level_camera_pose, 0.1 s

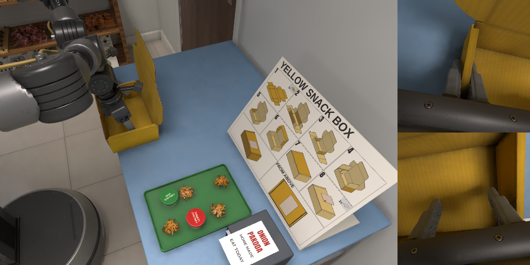R -230 679 609, 19 98 10, 45 0 -89, 70. L -270 687 773, 52 83 21, 38 0 -93, 9. Base. Camera 1528, 0 77 64, 100 0 0
R442670402519598510545500411070 L433672443552583521538500407009 B500500500

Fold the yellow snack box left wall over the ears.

L432672443552583521538500407007 B504500496
